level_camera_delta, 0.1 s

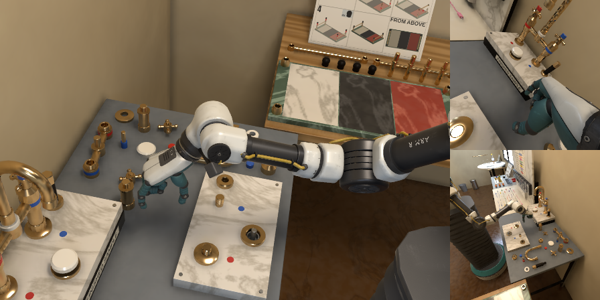R -68 812 686, 1 100 -2, -97 0 -23, 46, tips 15 5 124, 15 88 125, 6 44 74, -10 40 66, -21 40 59. Base. Camera 938, 6 69 73, 100 -8 0

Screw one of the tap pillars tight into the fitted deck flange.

R476500522502519500499t500500500i500500500m500500500r500500500l500500500 B500500500
